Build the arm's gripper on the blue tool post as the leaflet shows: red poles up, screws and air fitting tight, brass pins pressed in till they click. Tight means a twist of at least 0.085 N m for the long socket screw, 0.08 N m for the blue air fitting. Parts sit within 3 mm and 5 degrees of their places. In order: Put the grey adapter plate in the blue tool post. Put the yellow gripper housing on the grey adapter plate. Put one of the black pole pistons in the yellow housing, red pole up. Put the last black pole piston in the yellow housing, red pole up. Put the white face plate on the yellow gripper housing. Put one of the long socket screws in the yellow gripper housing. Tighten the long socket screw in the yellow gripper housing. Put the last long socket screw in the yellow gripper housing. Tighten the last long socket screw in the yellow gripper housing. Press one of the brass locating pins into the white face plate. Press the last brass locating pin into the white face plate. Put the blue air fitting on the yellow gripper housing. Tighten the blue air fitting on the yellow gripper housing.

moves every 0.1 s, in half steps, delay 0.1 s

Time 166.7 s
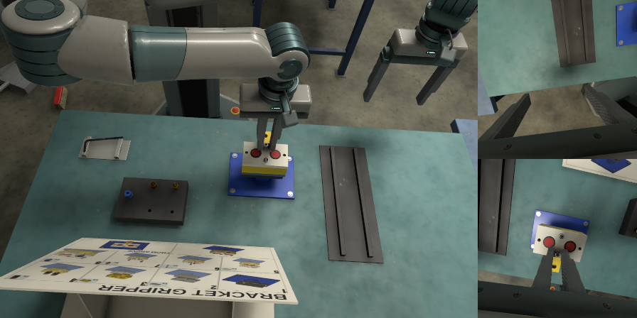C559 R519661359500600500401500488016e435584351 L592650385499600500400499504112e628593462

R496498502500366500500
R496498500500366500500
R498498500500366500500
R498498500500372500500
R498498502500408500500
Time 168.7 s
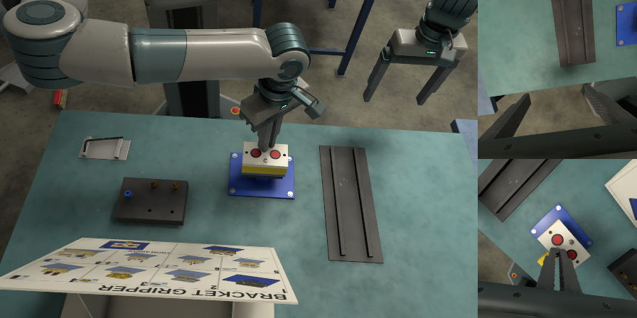C559 R519661359500600500415500448009e435585351 L592650385499600500400499504112e628593462

R498498504500634500500
R498498504500632498500
R498498504500632498500
R498498504500632498500
R498498504500634500500
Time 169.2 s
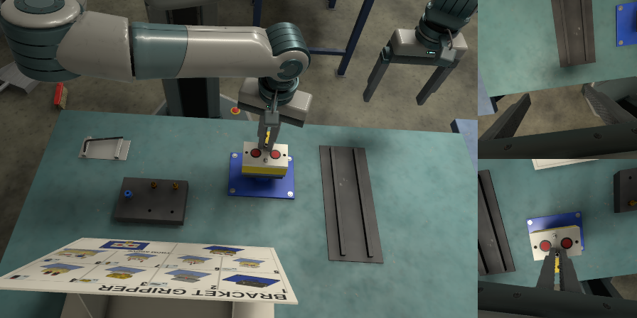C559 R519661359500600500409500541009e435582351 L592650385499600500400499504112e628593462

R498498504500634500500e504484504
R498498504500634500500
R498498504500634498500
R498498502500632498500
R498498502500632498500
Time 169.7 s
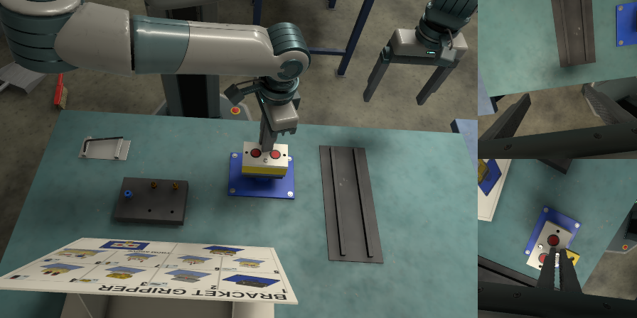C559 R519661359500600500483500599009e436578352 L592650385499600500400499504112e628593462

R498498502500632498500e507480505
R498498502500634500500
R498498502500634500500
R498498502500634500500
R498498502500634500500
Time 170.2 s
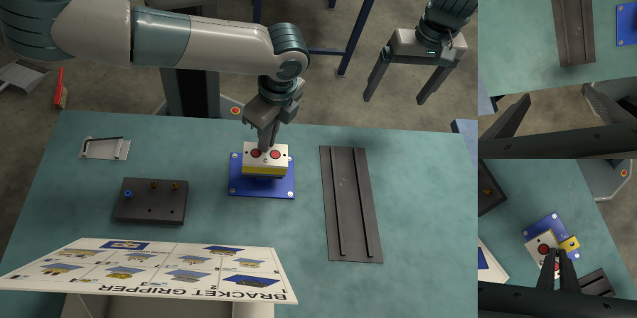C559 R520661359500600500572500569009e437574353 L592650385499600500400499504112e628593462

R498498502500632500500
R498498502500632500500e513472511
R498498502500632500500
R498498502500634500500
R498498502498634500500
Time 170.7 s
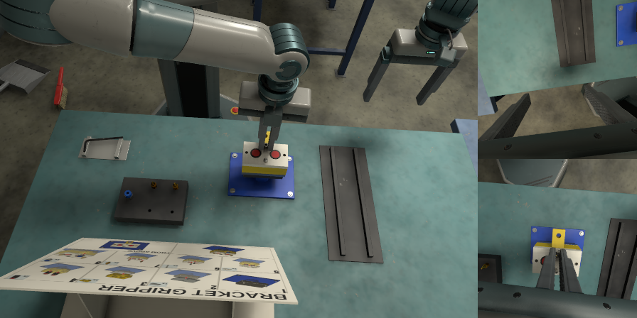C559 R520661358500600500598500480009e438568355 L592650385499600500400499504112e628593462

R498498502498634500500
R498498502500628500500
R496498502500598500500
R496498502500564500515
R496498502500532500507
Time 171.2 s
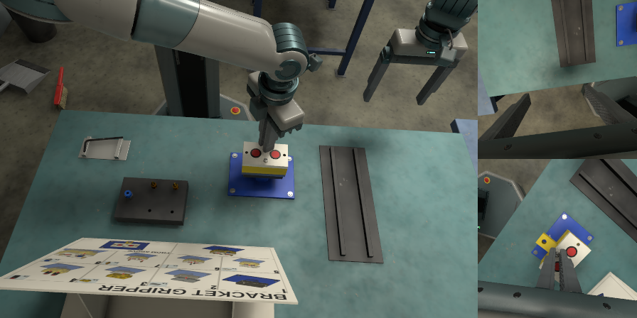C559 R519661358500600500542500409009e440562358 L592650385499600500400499504112e628593462

hold
hold
hold
hold
R498498502
hold
